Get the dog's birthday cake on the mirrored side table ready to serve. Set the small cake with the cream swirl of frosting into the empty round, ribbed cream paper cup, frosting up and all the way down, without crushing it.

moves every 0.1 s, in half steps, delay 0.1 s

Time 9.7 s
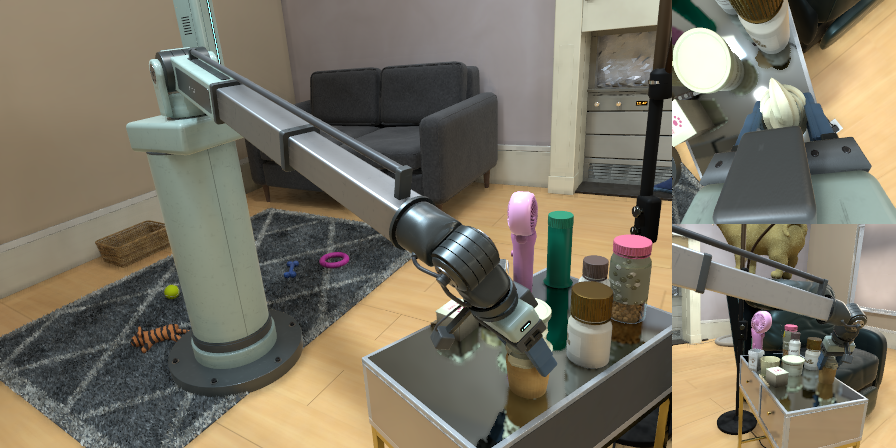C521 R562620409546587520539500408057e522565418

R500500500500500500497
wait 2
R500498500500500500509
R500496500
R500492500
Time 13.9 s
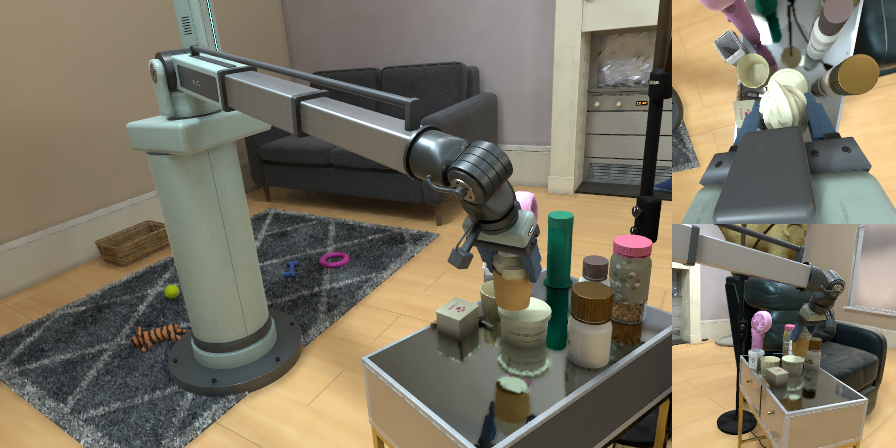C521 R564597438532587538576500435057e531544436

R502498538500482500500
R504498539500484500500
R503498536500484500500
R501498535500482500500
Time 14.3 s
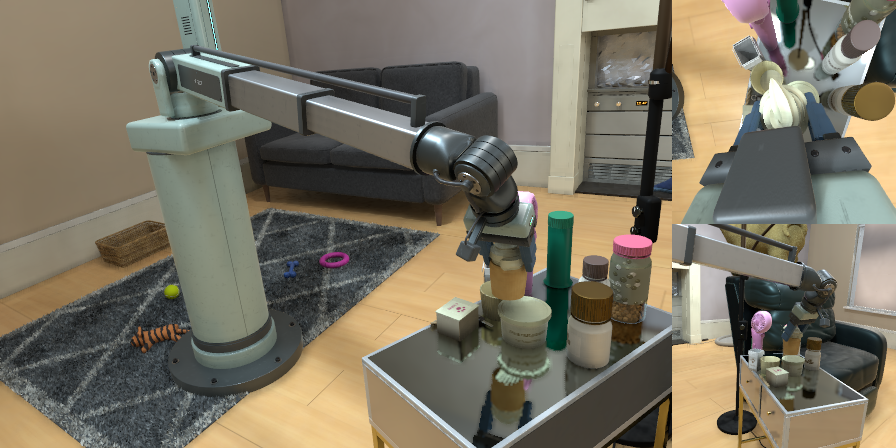C521 R565597445528587541583500444057e533544440

R502500533500484500500
R503504531502486501500
R503506531502486501500
R502506529500486500500
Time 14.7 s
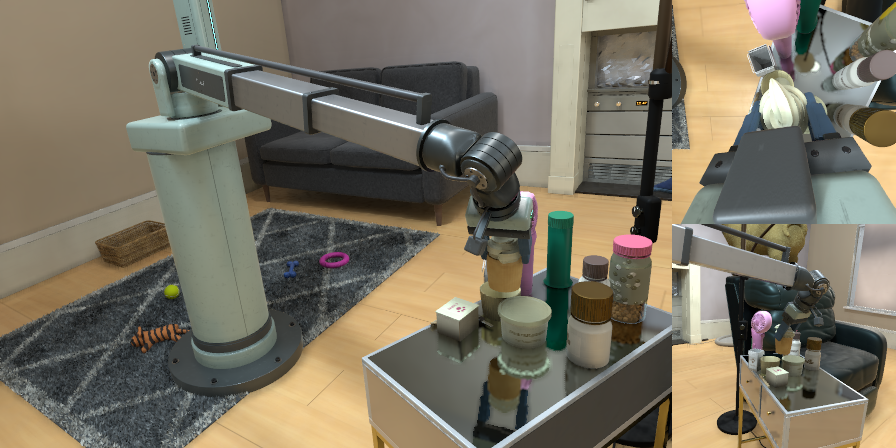C521 R565598452523587544589500454057e536544445

R503504527500488500500
R503506524500488500500
R500506521500490500500
R499506518500492500500
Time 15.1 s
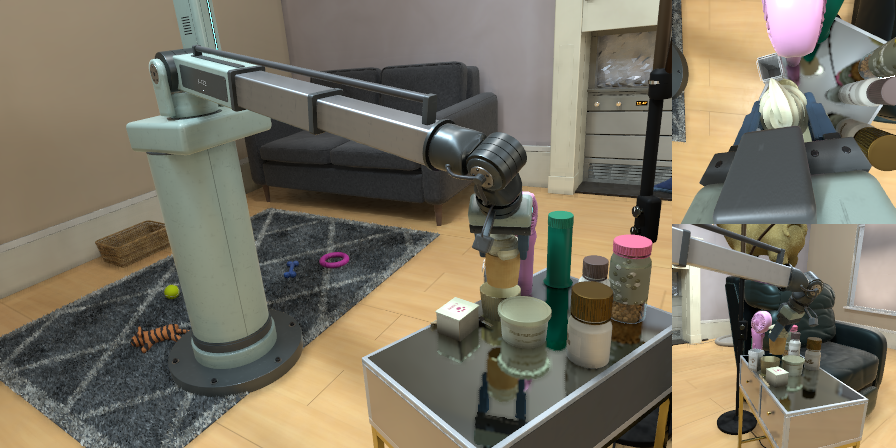C521 R566599457519587546593500462057e539545450

R500504516500494500500
R500504512500494500500
R501502507
R502502505500498500500
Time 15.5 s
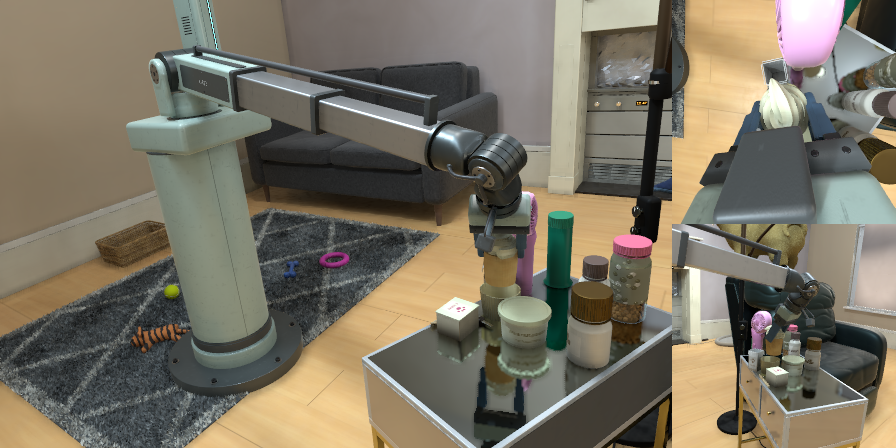C521 R566600460517587547594500467057e540546452

R500500504500498500500
hold
R500500500
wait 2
R502500501
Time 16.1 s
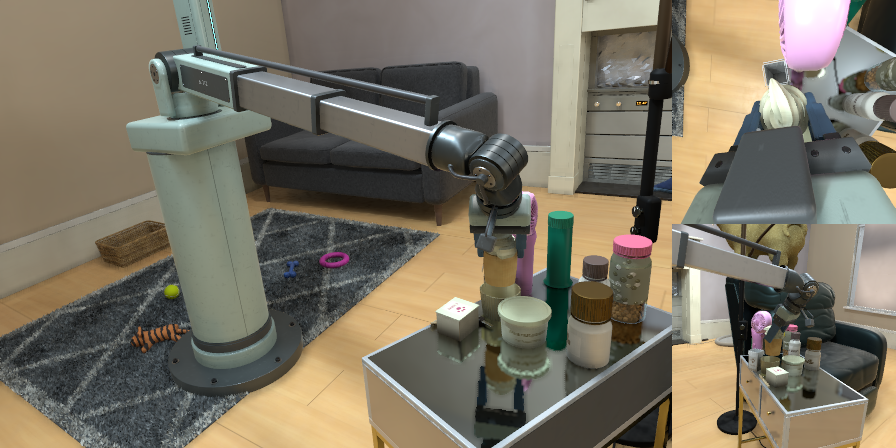C521 R566600461516587547595500467057e541546453

R502502501
R501506503
R502508505
R502510505
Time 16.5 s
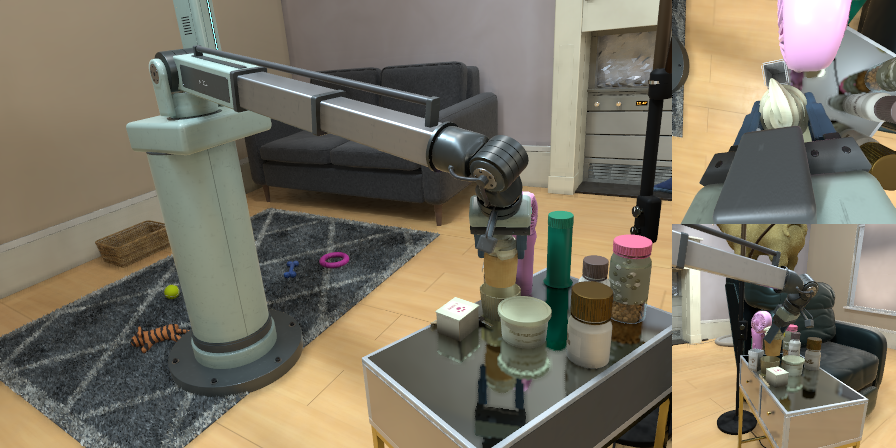C521 R566601462516587547595500467057e541547453

R503512504
R503514504
R502516505
R501516503
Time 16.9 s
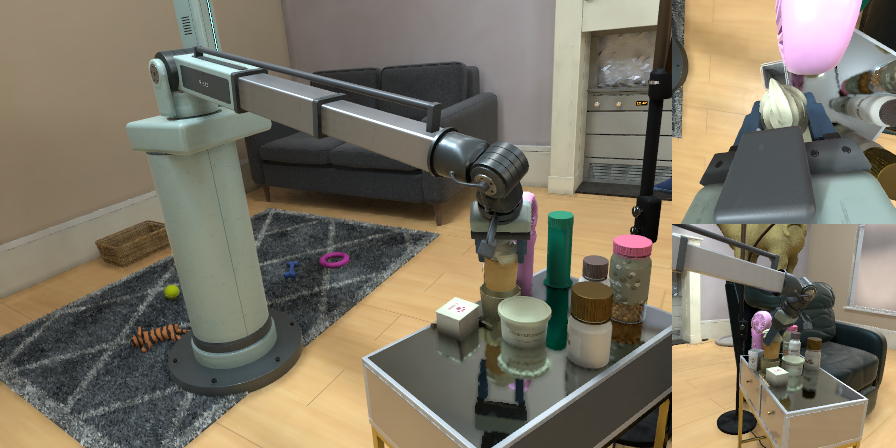C521 R567604462516587547595500467057e541549454

R501516503
R502516501
R502516501
R500516500
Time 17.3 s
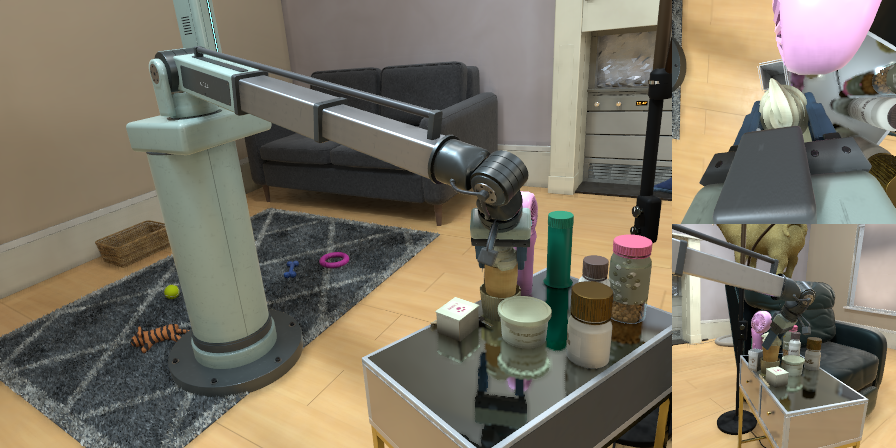C521 R567608463516587547595500467057e542553455

R500516500
R500516500
R500514500
R500510500
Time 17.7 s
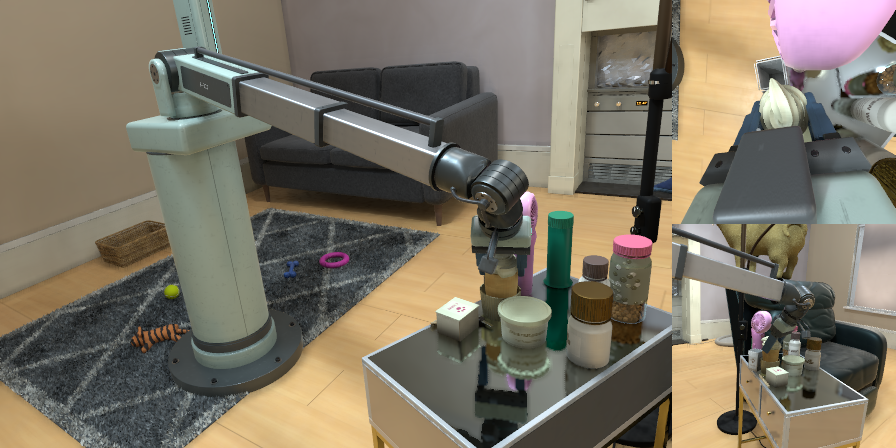C521 R567611463516587547595500467057e542556455

R501508498
R501506498
R500504500
hold
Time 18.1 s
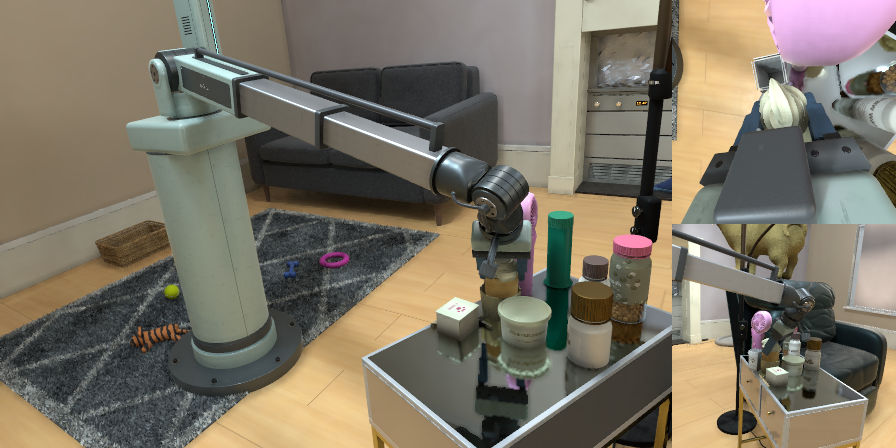C521 R567613463516587547595500467057e542558454

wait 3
R498500499
R498502499
R498504499
R498506499
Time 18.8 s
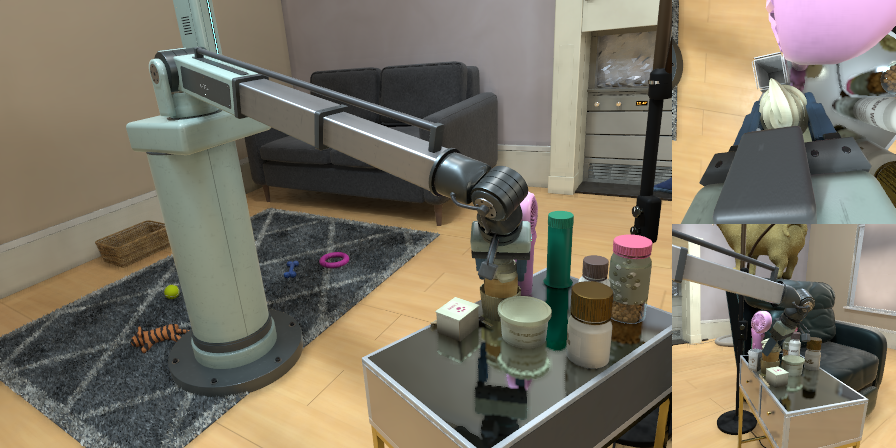C521 R567613463516587547595500467057e542558454

R498508499
R498508499
R500508500
R500508500
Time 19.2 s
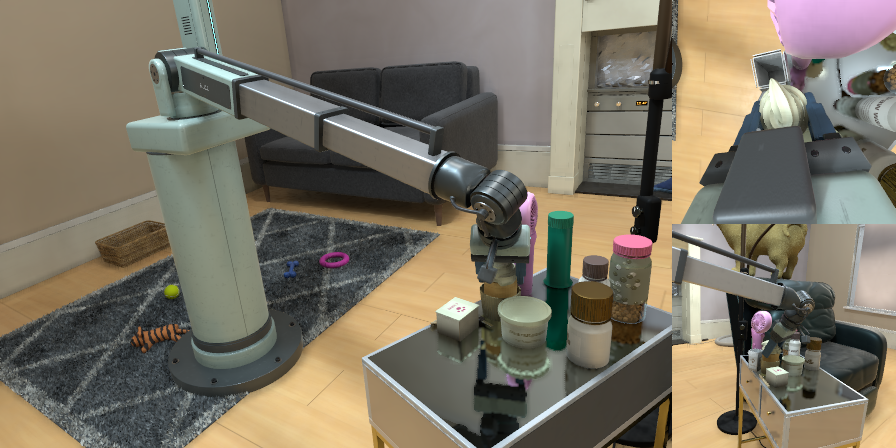C521 R567615463516587547595500467057e541559454

R500508500
R500508500
R500506500
R500504500
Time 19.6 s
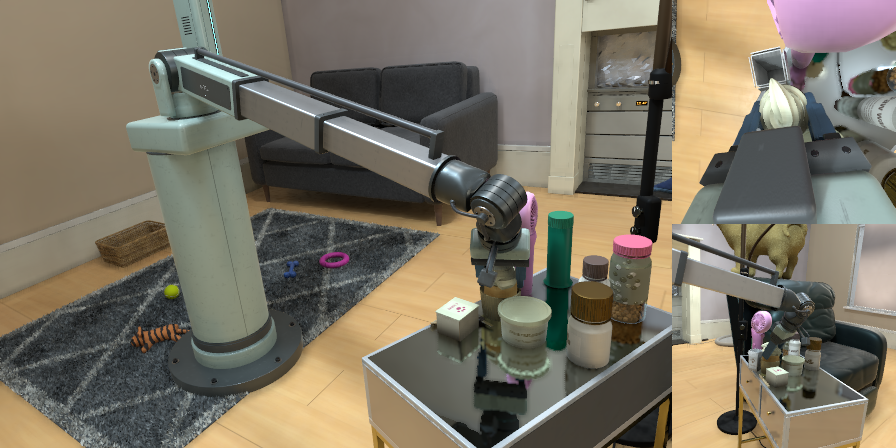C521 R567617463516587547595500467057e541561454

R499502502
R499502502
hold
hold
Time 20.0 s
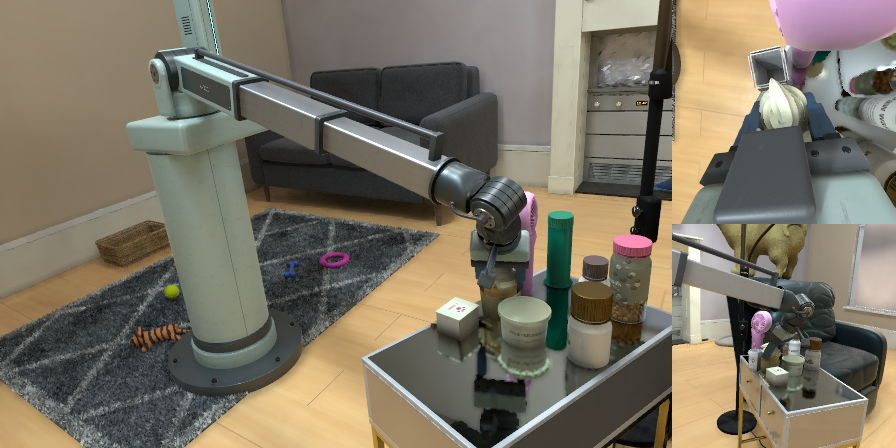C521 R566617463516587547595500467057e541562454

hold
R500500500500500500524
hold
hold
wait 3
